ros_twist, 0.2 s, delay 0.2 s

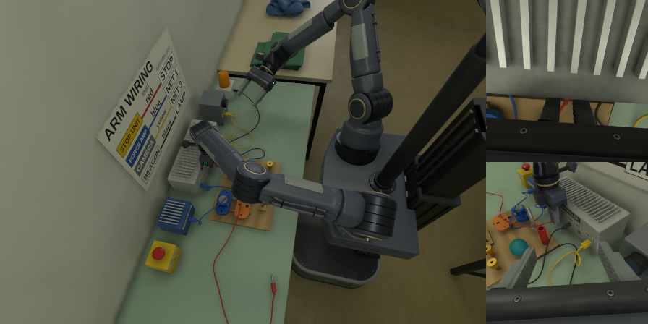R 511 -245 204, 48 75 -45, 85 -53 0, 80. L 611 -1 45, -1 0 -100, 0 -100 0, 14. Base. Camera 288 509 982, 19 -49 -85, -97 -22 -8

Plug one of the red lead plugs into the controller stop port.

right_twist: {linear: {x: 0.000, y: 0.000, z: 0.000}, angular: {x: 0.00, y: 0.00, z: 0.00}}
right_gripper: {position: 0.080}
left_twist: {linear: {x: 0.037, y: -0.001, z: 0.001}, angular: {x: 0.00, y: 0.00, z: 0.00}}
left_gripper: {position: 0.000}
cmd_vel: {linear: {x: 0.000, y: 0.000}, angular: {z: 0.00}}
